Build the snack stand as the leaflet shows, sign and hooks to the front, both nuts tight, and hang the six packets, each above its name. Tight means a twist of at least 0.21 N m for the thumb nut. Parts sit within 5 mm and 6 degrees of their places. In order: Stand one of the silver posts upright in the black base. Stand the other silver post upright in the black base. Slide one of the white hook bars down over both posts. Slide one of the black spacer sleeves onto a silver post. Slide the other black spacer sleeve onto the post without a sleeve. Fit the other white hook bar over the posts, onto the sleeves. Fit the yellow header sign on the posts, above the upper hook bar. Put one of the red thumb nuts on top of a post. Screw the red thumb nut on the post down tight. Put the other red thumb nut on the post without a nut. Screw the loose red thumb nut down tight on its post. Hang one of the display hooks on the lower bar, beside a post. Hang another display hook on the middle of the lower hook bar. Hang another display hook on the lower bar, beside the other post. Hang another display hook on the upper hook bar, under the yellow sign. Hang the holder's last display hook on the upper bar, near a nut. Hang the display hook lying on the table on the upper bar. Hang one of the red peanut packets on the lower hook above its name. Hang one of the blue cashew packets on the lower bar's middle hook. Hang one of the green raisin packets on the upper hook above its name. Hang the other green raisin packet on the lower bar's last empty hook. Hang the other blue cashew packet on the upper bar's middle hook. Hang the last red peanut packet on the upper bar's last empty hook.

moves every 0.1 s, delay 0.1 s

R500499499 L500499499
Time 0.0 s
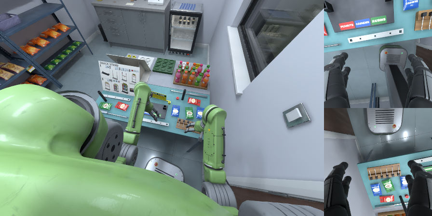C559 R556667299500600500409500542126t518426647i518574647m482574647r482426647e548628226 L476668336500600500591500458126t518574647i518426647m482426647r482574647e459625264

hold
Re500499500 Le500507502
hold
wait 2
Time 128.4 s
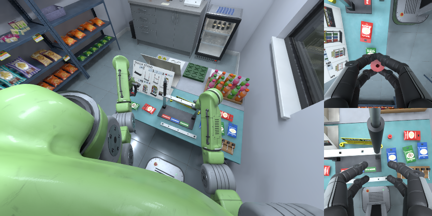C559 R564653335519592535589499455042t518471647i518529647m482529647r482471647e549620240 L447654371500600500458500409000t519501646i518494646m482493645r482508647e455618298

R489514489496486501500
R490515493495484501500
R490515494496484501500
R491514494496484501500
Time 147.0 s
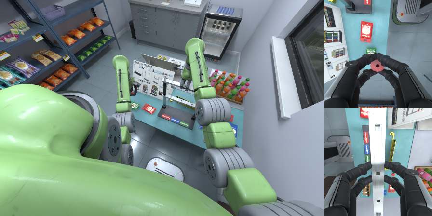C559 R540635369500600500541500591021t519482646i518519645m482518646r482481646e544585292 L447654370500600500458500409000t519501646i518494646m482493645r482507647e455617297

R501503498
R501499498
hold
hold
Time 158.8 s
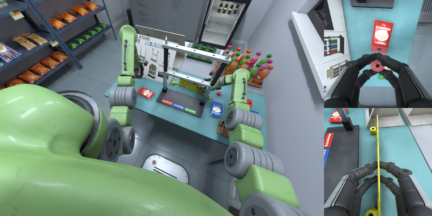C559 R572652382439570537552500585000t519495645i518507646m482507646r482495645e578599288 L461630389500600500458500409000t519501646i518494646m482493645r482507647e460593316

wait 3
R500498498 L500498499
R500495498 L500494499
R500489498e500489502 L500490498e500490502
R499484498e500482502 L500485498e500485502
R499480498e501477502 L500480498e500481503
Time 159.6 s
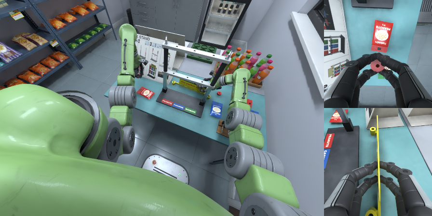C559 R572651382439570537552500585000t519495645i518507646m482507646r482495645e578599288 L461629389500600500458500409000t519501646i518494646m482493645r482507647e460592316

R500477497e501477501 L500477498e500479503
R500472498e501475501 L501473499e500475503
R500472498e501475501 L501472499e500474503
R500473498e501475501 L501473498e500475503
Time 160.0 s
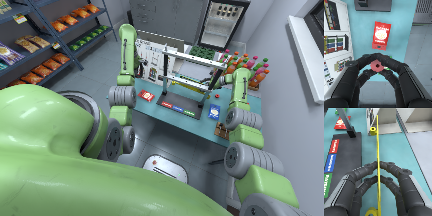C559 R572651382439570537552500585000t519495645i518507646m482507646r482495645e578599288 L461629389500600500458500409000t519501646i518494646m482493645r482507647e460592316

R500476498e501475502 L500476498e500477502
R500477498e501475502 L500477498e500478502
R500477498e501475501 L500477499e500478503
R500476497e500475501 L500477499e500478503
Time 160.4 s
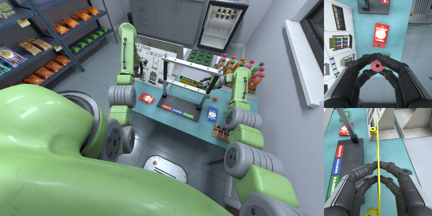C559 R572650382439570537552500585000t519495645i518507646m482507646r482495645e578599288 L461628389500600500458500409000t519501646i518494646m482493645r482507647e460591316

R499476497e500475501 L500476498e500477502
R499476498e501474502 L500476498e500477502
R500477498e501475502 L501478498e500478503
R500477498e501476502 L501478498e500479503
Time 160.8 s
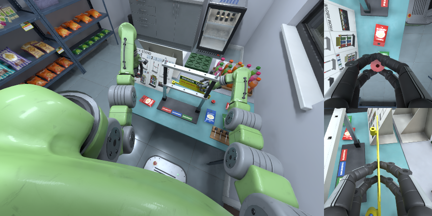C559 R571650382439570537552500585000t519495645i518507646m482507646r482495645e578599287 L461628389500600500458500409000t519501646i518494646m482493645r482507647e459591316

R500478498e501477502 L500478498e500479503
R500479498e501477502 L500479499e500480503
R500478497e501477501 L500479499e500480503
R500477498e501476501 L501478498e500479503
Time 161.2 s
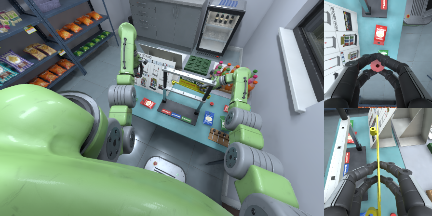C559 R571650382439570537552500585000t519495645i518507646m482507646r482495645e578599288 L461628389500600500458500409000t519501646i518494646m482493645r482507647e459591316

R500477498e501476502 L500478498e500479502
R500479497e501477502 L500479498e500480503
R500478497e501477502 L500478498e500480503
R500479498e501477502 L501478498e501480503
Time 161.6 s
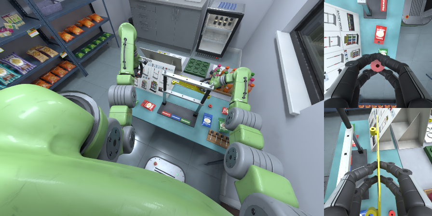C559 R572650382439570537552500585000t519495645i518507646m482507646r482495645e578599287 L461628389500600500458500409000t519501646i518494646m482493645r482507647e459591316

R500479498e501477502 L501480498e500480503
R500479497e501477502 L500479498e500480503
R500479497e501477502 L500479498e500480503
R500482498e501477502 L500482498e500483503
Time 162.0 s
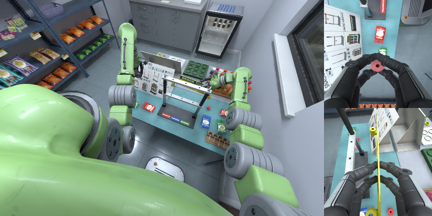C559 R572650382439570537552500585000t519495645i518507646m482507646r482495645e578599287 L461628389500600500458500409000t519501646i518494646m482493645r482507647e459591316

R499487498e501480503 L500488498e500487502
R499492498e501487502 L500493498e500493503
hold
hold
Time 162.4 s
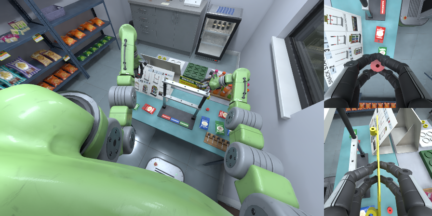C559 R571651382439570537552500585000t519495645i518507646m482507646r482495645e578598288 L461629389500600500458500409000t519501646i518494646m482493645r482507647e459592316

hold
L501498498
R500498497
R500495497
